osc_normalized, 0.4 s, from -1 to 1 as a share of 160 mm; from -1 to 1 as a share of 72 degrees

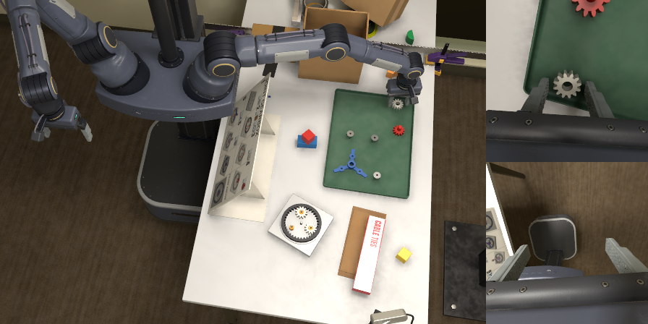R 408 -176 439, 0 0 -100, 0 -100 0, 110. L -62 804 26, 0 1 -100, 18 -98 -1, 52. Base. Camera 1100 454 1792, -44 -9 -90, -13 99 -4

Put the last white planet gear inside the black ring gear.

[0.000, 0.000, 0.000, 0.000, 0.000, 0.000, -1.00, 0.004, -0.002, -0.005, 0.000, 0.000, 0.000, 0.79, 0.000, 0.000, 0.000]
